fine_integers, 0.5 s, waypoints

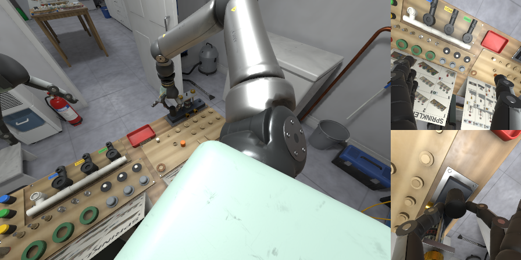R 512 -480 85, 0 1 -100, 96 27 0, 31, tips 0 -26 145, 23 102 130, 0 23 146, -23 98 133. L 557 -67 363, 0 0 -100, 0 -100 0, 126, tips 0 76 145, 23 -74 147, 0 -74 147, -23 -74 147. Camera 96 -66 622, 33 -52 -79, -84 -54 0
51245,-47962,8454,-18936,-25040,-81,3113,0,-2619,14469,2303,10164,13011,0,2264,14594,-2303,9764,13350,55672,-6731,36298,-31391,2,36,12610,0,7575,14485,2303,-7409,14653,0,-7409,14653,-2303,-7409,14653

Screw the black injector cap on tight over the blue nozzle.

51284,-47982,8508,-20315,-23921,-85,1428,0,-1154,14070,2303,9023,13971,0,407,13987,-2303,8960,13979,55666,-6749,36291,-31384,15,39,12610,0,7575,14485,2303,-7409,14653,0,-7409,14653,-2303,-7409,14653
